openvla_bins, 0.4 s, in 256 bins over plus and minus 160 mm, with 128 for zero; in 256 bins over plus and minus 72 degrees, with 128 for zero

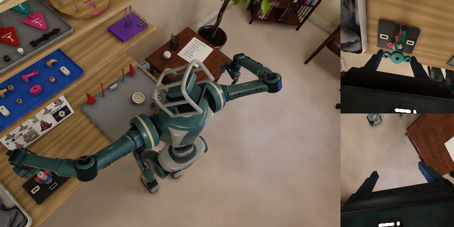R 384 -234 1691, -15 45 88, -39 -84 37, 110. L -669 280 1242, -14 46 88, 66 -62 43, 74. Base. Camera 1553, 15 -45 -88

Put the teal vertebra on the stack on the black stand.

128 128 128 128 128 128 255 129 131 131 128 128 128 150 128 128 128
